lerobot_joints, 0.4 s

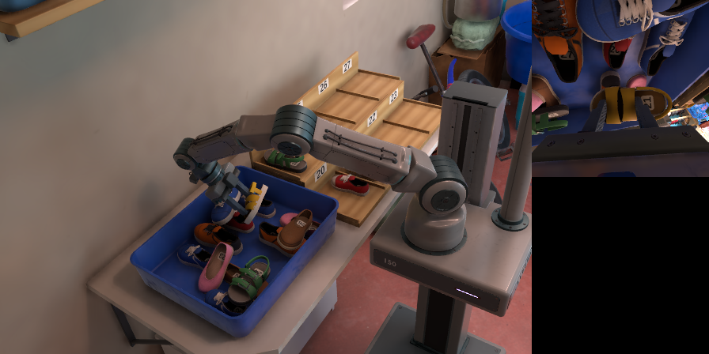R joints 54 56 -29 69 13 94 -3, 227 -488 125, -29 50 -81, -95 -25 19, 45. Torso joints 608. Base. Camera 1026 307 1076, -59 -52 -61, -58 80 -12
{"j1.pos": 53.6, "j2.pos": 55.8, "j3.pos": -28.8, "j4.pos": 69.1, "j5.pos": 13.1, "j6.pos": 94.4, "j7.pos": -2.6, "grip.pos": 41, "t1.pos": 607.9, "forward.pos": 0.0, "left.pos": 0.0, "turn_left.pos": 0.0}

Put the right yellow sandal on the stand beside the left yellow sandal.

{"j1.pos": 52.2, "j2.pos": 54.1, "j3.pos": -31.3, "j4.pos": 70.5, "j5.pos": 13.5, "j6.pos": 94.7, "j7.pos": -1.1, "grip.pos": 32, "t1.pos": 609.3, "forward.pos": 0.1, "left.pos": 0.0, "turn_left.pos": 0.0}
